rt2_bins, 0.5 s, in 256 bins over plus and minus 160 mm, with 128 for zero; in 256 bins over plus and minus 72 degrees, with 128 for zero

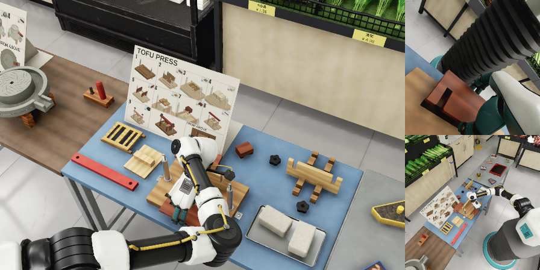R 283 -454 51, 8 9 -99, -69 73 1, 64, tips 15 8 124, 24 87 126, 6 87 125, -10 43 56, -22 41 51. Base. Camera -405 -348 1228, 63 -16 -76, -29 -95 -4

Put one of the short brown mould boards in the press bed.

0 128 128 120 128 128 128 125 127 121 130 128 131 128 128 131 129 128 128 128 128 128 128 128 128 128
